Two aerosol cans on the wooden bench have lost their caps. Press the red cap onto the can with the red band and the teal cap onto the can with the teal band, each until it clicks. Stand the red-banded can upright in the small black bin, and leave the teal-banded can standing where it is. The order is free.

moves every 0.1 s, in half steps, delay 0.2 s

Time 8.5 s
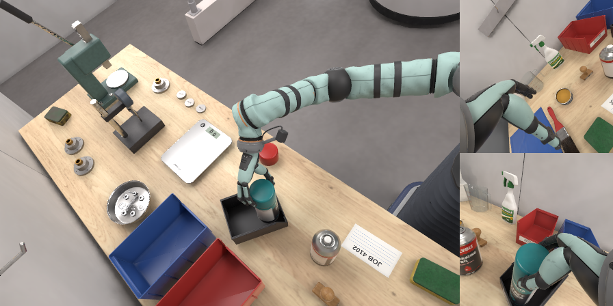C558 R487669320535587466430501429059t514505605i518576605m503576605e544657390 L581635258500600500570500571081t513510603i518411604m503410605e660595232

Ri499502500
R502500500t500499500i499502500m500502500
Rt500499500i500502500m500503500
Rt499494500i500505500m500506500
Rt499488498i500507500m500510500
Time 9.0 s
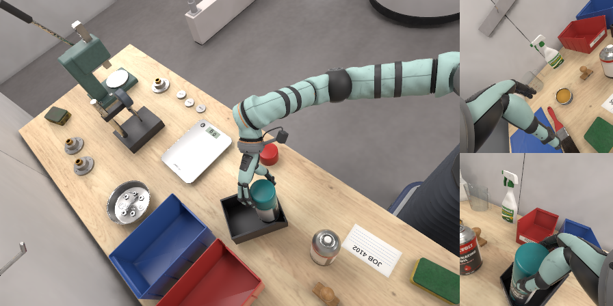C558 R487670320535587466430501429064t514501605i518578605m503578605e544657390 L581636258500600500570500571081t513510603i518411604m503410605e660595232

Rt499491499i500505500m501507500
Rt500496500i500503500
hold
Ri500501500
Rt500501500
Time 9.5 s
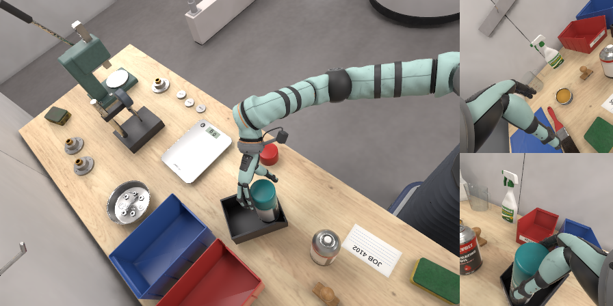C558 R487670320535587466430501429081t513491604i518586605m503587605e544657390 L581635258500600500570500571081t513510603i518411604m503410605e660595232

R506494500
R508492500
hold
hold
R502476502
R500454504
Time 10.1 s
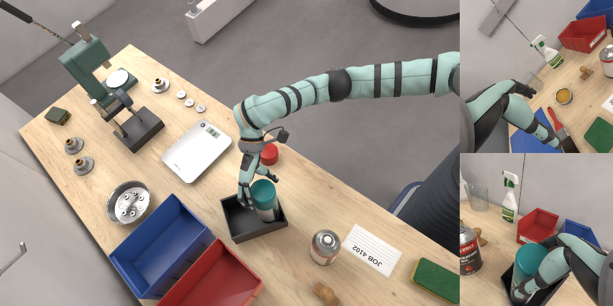C558 R487669320535587466430501429081t513492604i518587605m504587605e544657390 L581635258500600500570500571081t513510603i518411604m503410605e660595232

R498434510
R497424520
R502432550502496504500
R507452582504490508500
R511470600506488508500e514480544
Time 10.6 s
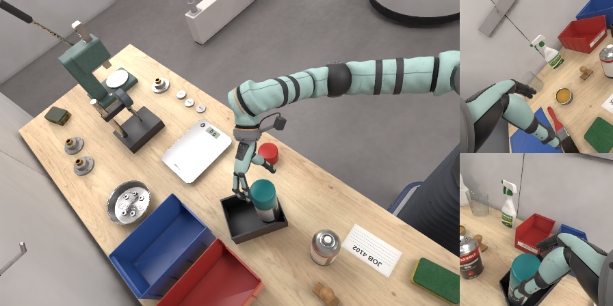C558 R486656322535587466430501429081t513492604i518587605m504587605e543649390 L581635258500600500570500571081t513510603i518411604m503410605e660595232

R514488604506488508500e520492547
R513518598508488510500
R513546586508486510500
R511568572508486510500
R510584558508486510500
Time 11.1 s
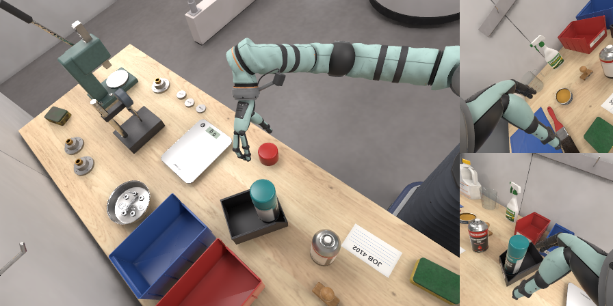C558 R488652348531592474437499422081t513492604i518587605m504587605e548645403 L581635258500600500570500571081t513510603i518411604m503410605e660595232

R510592550508486510500
R510590546508488508500
R507578538506490508500
R507560530506492506500e512540500
R507530516
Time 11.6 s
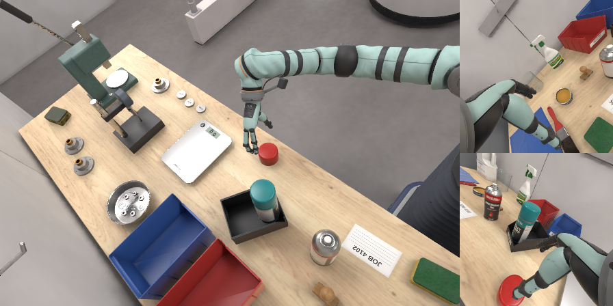C558 R489675364525595484447499415081t513492604i518587605m504587605e555658412 L581636258500600500570500571081t513510603i518411604m503410605e660595232

R504506504
hold
hold
R506526498
R510554498500498502500t500505500i500498500m500496500
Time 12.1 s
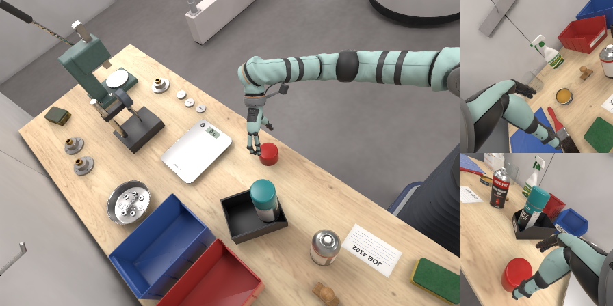C558 R490684369523596487450500413081t513492604i518587605m504587605e557663412 L581635258500600500570500571081t513510603i518411604m503410605e660596232

R510560498t500507500i500496500m500494500
R508554496t500507501i500496500m500494501
R506544498t500507501i500495500m500494501
R504534500t499506500i500495500m500494500
R504518500i500495500m500495500
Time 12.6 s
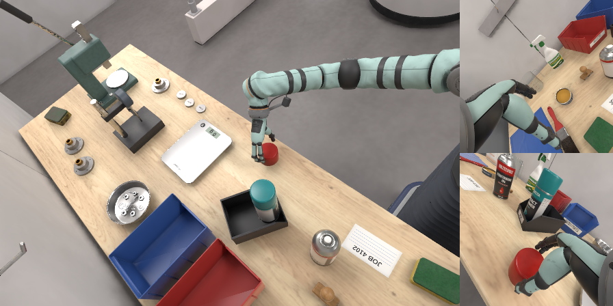C558 R491698368523597487451500413070t513499604i518582605m504581605e559671411 L581635258500600500570500571081t513510603i518411604m503410605e660596232

Rt500503500i500495500m500495500
Rt500506500m500498500
Rt501520500i500489501m500495500
Rt502532496i499481500m500491499
R504494500t502534495i499479500m500489499
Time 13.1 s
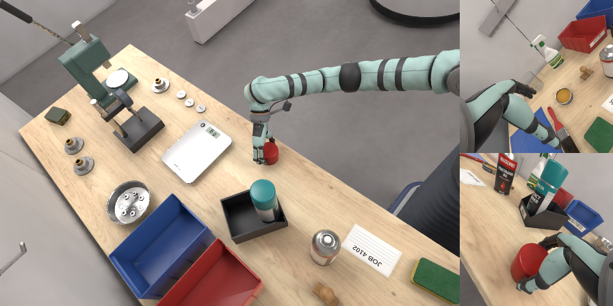C558 R491702368522597487451500413060t513504605i518577605m504577605e560673410 L581635258500600500570500571081t513510603i518411604m503410605e660596232

R504480498t502534493i499477498m500487498
R502464498
R504446498
R506432496
R506436498
R504446498
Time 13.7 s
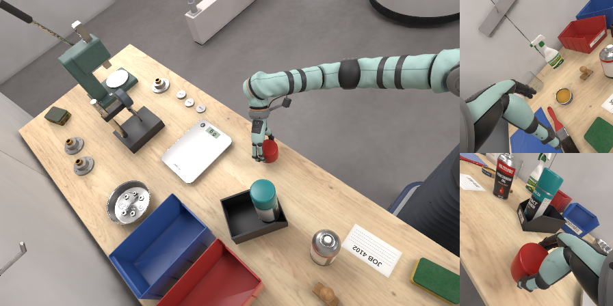C558 R491695367522597487451500413059t513505605i518576605m503576605e559670412 L581636258500600500570500571081t513510603i518411604m503410605e660596232

R504466498
Re496500494
hold
hold
R519474483500504500500
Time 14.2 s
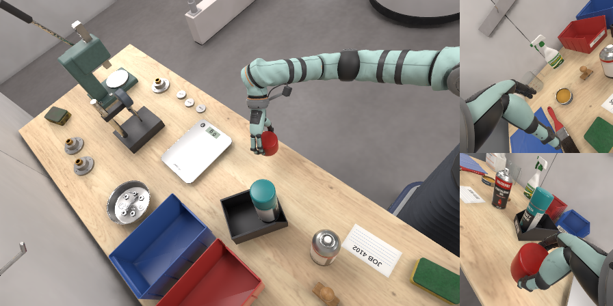C558 R492684367522597487451500413059t513505605i518577605m503576605e558664413 L581635258500600500570500571081t513510603i518411604m503410605e660596232

R537450467500506500500
R549434456500506500500
R554424448500508500500
R556420444500508500500
R556422442498508498500e494458506
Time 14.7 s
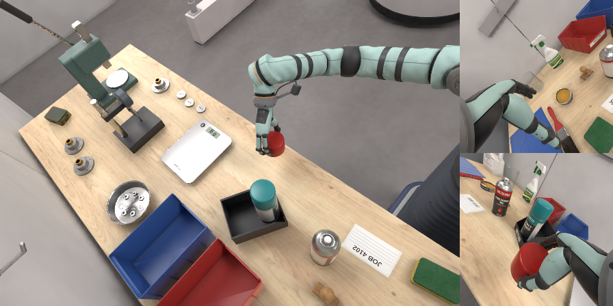C558 R498676361522597487448500415059t513505605i518577605m503576605e559661417 L581635258500600500570500571081t513510603i518411604m503410605e660596232

R556430436498508498500e490460498
R556438428498508500500e488456494
R553454418498508500500e481452485
R549470408498508498500e477454475
R539486401498508498500e471458463
